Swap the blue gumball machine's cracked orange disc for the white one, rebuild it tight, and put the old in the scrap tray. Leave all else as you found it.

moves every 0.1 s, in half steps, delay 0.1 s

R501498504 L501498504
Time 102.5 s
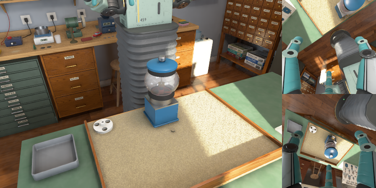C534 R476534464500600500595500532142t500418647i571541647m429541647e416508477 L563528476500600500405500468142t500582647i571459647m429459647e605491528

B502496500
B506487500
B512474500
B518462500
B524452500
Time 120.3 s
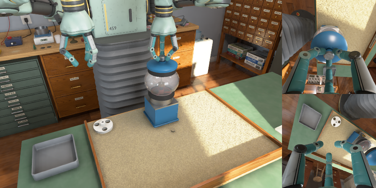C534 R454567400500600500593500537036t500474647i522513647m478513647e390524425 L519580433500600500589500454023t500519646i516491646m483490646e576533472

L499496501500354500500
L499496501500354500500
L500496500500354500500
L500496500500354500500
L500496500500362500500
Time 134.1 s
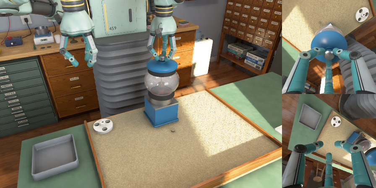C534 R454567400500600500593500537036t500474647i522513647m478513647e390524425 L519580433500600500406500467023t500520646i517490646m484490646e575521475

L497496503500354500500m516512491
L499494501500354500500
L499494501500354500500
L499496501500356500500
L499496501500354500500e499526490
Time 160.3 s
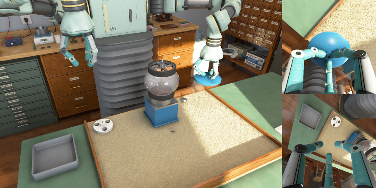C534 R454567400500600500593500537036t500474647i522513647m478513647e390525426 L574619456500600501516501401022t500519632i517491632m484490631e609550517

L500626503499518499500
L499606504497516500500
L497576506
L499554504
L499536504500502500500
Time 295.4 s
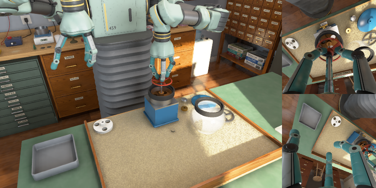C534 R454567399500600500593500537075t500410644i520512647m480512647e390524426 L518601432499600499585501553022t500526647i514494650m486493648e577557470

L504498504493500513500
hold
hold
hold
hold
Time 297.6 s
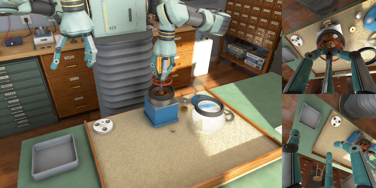C534 R454567400500600500593500537075t500410644i520512647m480512647e390524426 L519601433491599495584510553015t500518645i513495649m487493648e580560474

L500442503
L501434504
L500432503
L501436504
L500446503
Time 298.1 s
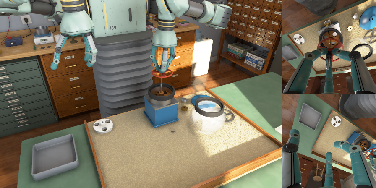C534 R454567400500600500593500537075t500410644i520512647m480512647e390524426 L518591433493600495584509553015t500518645i512495649m487493648e579553472

L500460503i473510483
L500476503
hold
hold
hold
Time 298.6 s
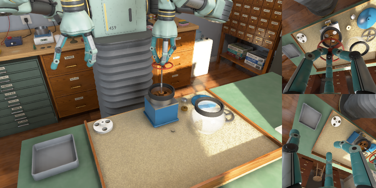C534 R454567400500600500593500537075t500410644i520512647m480512647e390524426 L518584433492600495584509553015t500519645i512495649m487493648e578547472

hold
L500488503
L500480503
R499496504 L500466503t500489495i473509484
L500454503
L501444504
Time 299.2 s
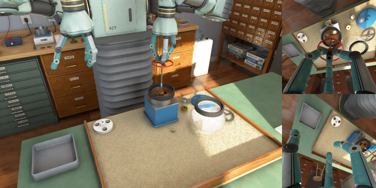C534 R454567400500600500593500537075t500410644i520512647m480512647e390524426 L518581432492600495584509553015t500519645i512495649m487493648e578546472

L501440504
L504442504
L508448506
L518458510
R504498504 L532468513
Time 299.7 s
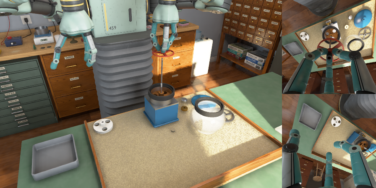C534 R453567400500600500593500537075t500410644i520512647m480512647e390524426 L519571433492600495585509553015t500519645i512495649m487494648e578538472

R513500510501500499500 L551478518
R529502519503500494500 L566488522
R555502533506500489500 L582494530m525512484
R581502547507500482500 L596496536e561506563
R602504557509500478500 L607498539e565506573
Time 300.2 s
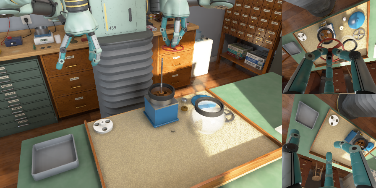C534 R458568402504600502593496537075t500410644i520512647m480512647e391525425 L530567436492600495584509553015t500519645i512495649m487494648e584535478

R614506563510500476500 L611500540e565506579
R621506567510500473500 L611500537e560502579
R622506568510500473500 L607498536e553504574
R623508567510500473500 L598498533e544502569
R623508564510500473500 L589496531e537500564
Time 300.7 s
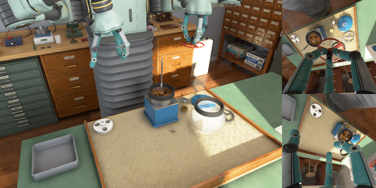C534 R481569414519598508591479537075t500410644i520512647m480512647e402533420 L551568443492600495584509553015t500519645i512495649m487493648e597536493

R622508563512500472500 L575498528i473508483
R619508563512500472500 L560498525
R612506561510500473500 L544498519
R605506560510500476500e578556497 L531498515
R584506549509500480500e569550500 L517498509
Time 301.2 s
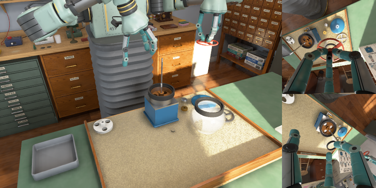C534 R505571426536592514586461535075t500410644i520512647m480512647e418542417 L565568447492600495584509553015t500519645i512495649m487493648e603536505

R562504538507500485500
R535502522
hold
hold
hold
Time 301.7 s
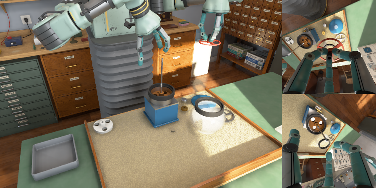C534 R516572432543589518582453533075t500410644i520512647m480512647e427549417 L566568448492600495584509553015t500519645i512495649m487493648e604536507

Lt500490496
hold
hold
hold
R496496501 L496496501
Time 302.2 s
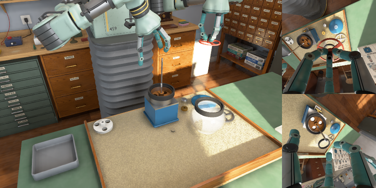C534 R516572432543588518582453533075t500410644i520512647m480512647e427549417 L566568448492600495584509553015t500519646i511495648m486494648e604536507

R494496500 L494496500i474508484m526511483
hold
L494496500
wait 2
R497498503
hold
R497504503
R494520503
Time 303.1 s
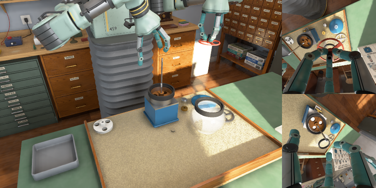C534 R516572431543588518582453533075t500410644i520512647m480512647e427549417 L566568448492600495584509553015t500519646i511495648m487494648e604536506

R494544503
R494576503
R496602501
R496618501
R497624500
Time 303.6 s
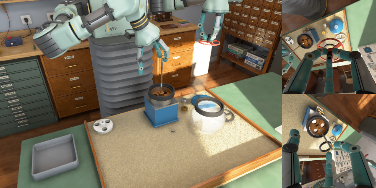C534 R516584432543588518582453533075t500410644i520512647m480512647e425556417 L566568448492600495584509553015t500519646i511495648m487494648e604536506

R496626501
R497626500
R497626500
R499616501
R497598503499502499500
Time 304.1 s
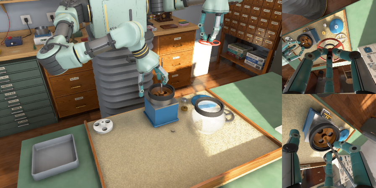C534 R516609431543588518582453533075t500410644i520512647m480512647e422572419 L566568448492600495584509553015t500519646i511495648m487494648e604536506

R497574506
R497550506
R497532503
R497516503500500500500
hold
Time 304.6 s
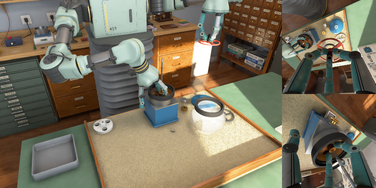C534 R516622432544588517582453532075t500410644i520512647m480512647e421582422 L566568448492600495584509553015t500519646i511495648m487494648e604536506

R499500501
Lt499490496i474508485m527510483
hold
hold
Ri495497501m505497501
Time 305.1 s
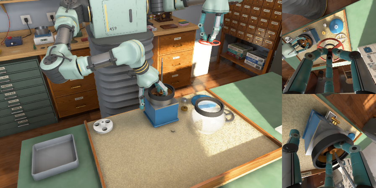C534 R516623432544588517582453533075t500410644i520512647m480512647e421583423 L566568448492600495584509553015t500519646i512495649m487493648e604536506

hold
hold
Ri495497501m505497500
Rm506497500
Ri495497500m507497499
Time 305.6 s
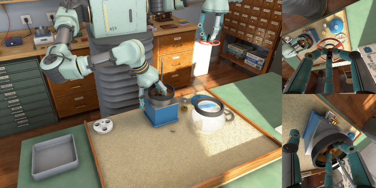C534 R516622432544588518582453533071t500410644i518510649m483509649e421583423 L566568448492600495584509553015t500519646i512495649m487493648e604536506

Ri493496498m508497498
hold
Rm507498498
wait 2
R497494503
R497484503
R497468503
R499452501
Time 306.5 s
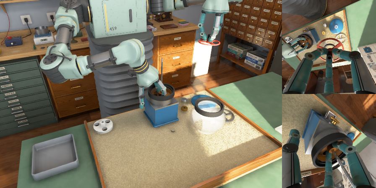C534 R516622432544588518582453532069t500410644i517508650m483508650e421582422 L566568448492600495584509553015t500519646i512495649m487493648e604536506

R497434503i494499499
R497424503
R497414503m508498497
R496416501
R497428503499500501500i494499499
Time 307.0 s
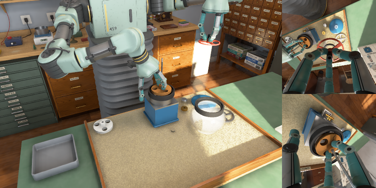C534 R516610432544588517582453533069t500410644i517507650m483508650e422575420 L566568448492600495584509553015t500519646i512495649m487493648e604536506

R499444501499500504500
R500464503496500513500 Lt499490496i474508485m527512482
R503478503493500518500
R504488504490500524500
R504494504488500528500
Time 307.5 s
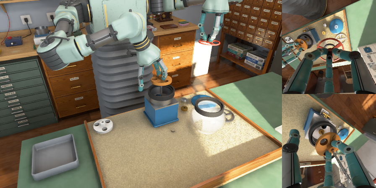C534 R516600432539591516584458533069t500410644i517506651m484508650e425566418 L566568448492600495584509553015t500519646i512495649m487493648e604536506

R504494504488500531500
R504494504487500532500
R506494506487500532500
R507496504485500534500
R508496506485500534500
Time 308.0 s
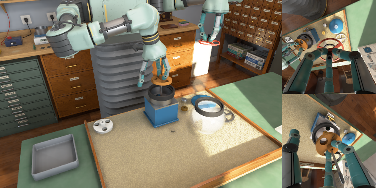C534 R517600432520598508591478536068t500410644i517506651m484508649e436555419 L566568448492600495584509553015t500519646i512495649m487493648e604536506

R507496504484500535500
R506496506485500534500
R504496504487500532500
R504496504490500527500
R503496503491500520500
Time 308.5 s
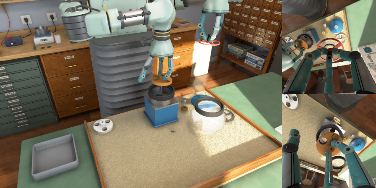C534 R518600432498600499593503537068t500410644i517505651m484507649e449544422 L566568448492600495584509553015t500519646i512495649m487493648e604536506

hold
hold
hold
hold
R499498504500498500500t500516503i489498496m506498498
